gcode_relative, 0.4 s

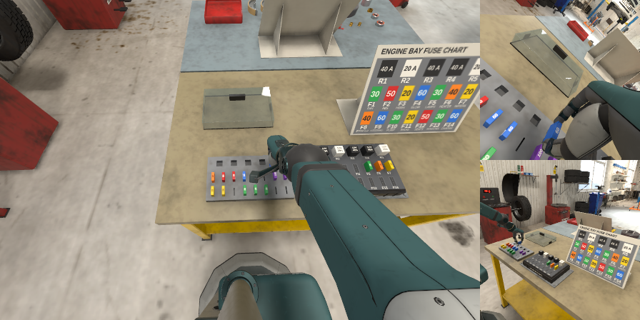R 44 493 112, 0 0 -100, 0 100 0, 14, tips 15 26 124, 15 65 126, 6 45 62. Base. Head 88 62. Camera -60 237 613, 2 47 -88, 100 -3 0

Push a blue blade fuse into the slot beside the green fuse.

G91 G1 X0.0 Y0.0 Z0.0 A0.0 B0.0 C0.0 S0.0
M100 (base) 80.4 0.0 0.0
